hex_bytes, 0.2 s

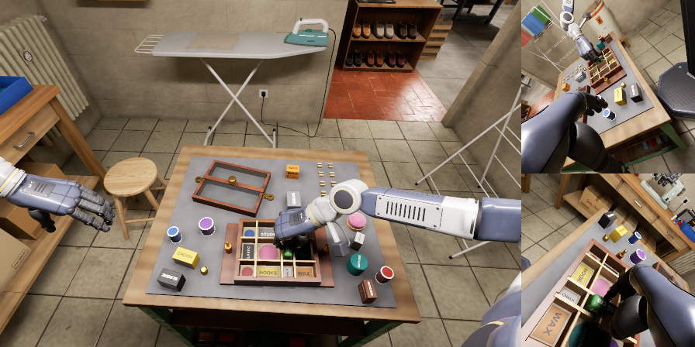R 72 630 308, 0 100 0, -100 0 3, 9, tips 15 30 124, 16 63 125, 7 45 63, -10 42 56, -22 41 51. L -397 486 283, 0 100 0, -100 0 -6, 96, tips 15 12 123, 21 -106 124, 4 -106 125, -13 -107 122, -28 -104 102. Base. Camera 697, 0 74 67, 100 0 0

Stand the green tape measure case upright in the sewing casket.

801806801800800800FFF7FA7BE8167EF83B8168008008008068137FA800800800800800800800800800000800800800800800800800800800800800800800800800800800800
